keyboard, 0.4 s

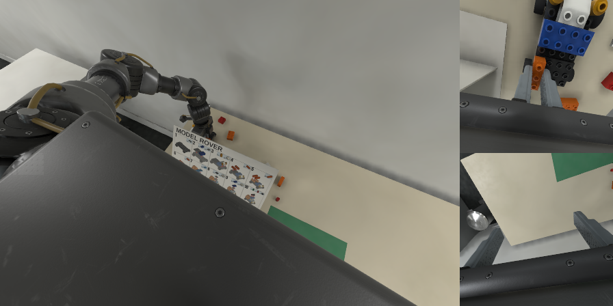R 568 281 -57, 0 100 0, -85 0 53, 110. L -122 769 494, 0 100 0, 42 0 91, 14. Base. Head 32 62. Camera 830, 0 88 47, 100 0 0

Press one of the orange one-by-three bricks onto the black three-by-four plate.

L> f4 w1 x14
